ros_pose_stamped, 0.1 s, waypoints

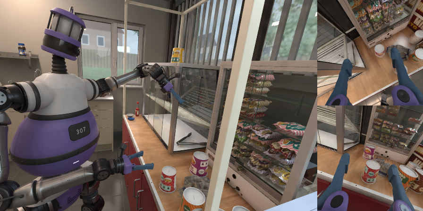R 499 97 979, 56 83 -6, 83 -56 0, 100. L 558 354 1256, 62 36 -69, 47 -88 -3, 100. Camera 803 -479 1427, -40 88 -25, 90 43 8
right_pose: {position: {x: 0.4985, y: 0.0972, z: 0.9788}, orientation: {x: -0.644, y: -0.341, z: -0.606, w: 0.320}}
right_gripper: {position: 0.0998}
left_pose: {position: {x: 0.5581, y: 0.3536, z: 1.2562}, orientation: {x: -0.894, y: -0.219, z: -0.376, w: 0.110}}
left_gripper: {position: 0.1000}

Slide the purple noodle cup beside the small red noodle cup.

right_pose: {position: {x: 0.5051, y: 0.0769, z: 0.9159}, orientation: {x: -0.642, y: -0.346, z: -0.604, w: 0.323}}
left_pose: {position: {x: 0.5879, y: 0.3524, z: 1.1862}, orientation: {x: -0.899, y: -0.208, z: -0.373, w: 0.101}}
